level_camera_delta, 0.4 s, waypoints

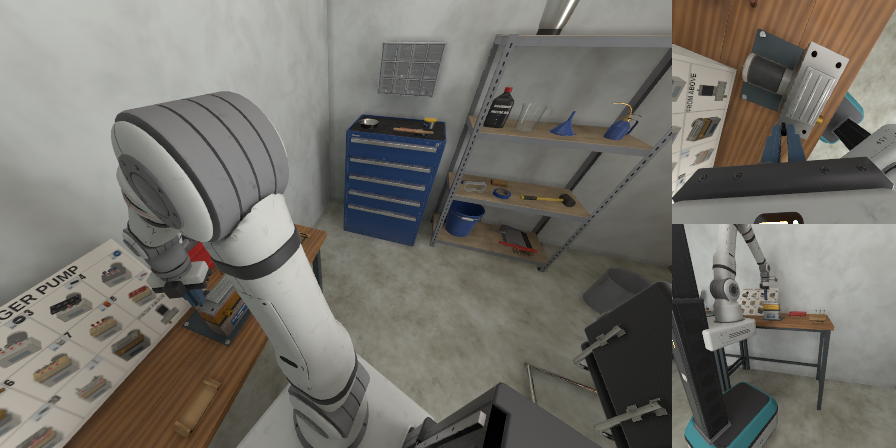R -360 525 317, 0 100 -1, 99 0 13, 8. Base. Head -51 40. Camera 1496, 0 64 76, 100 0 0

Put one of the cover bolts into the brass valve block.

R500504500500500500492 B500500500
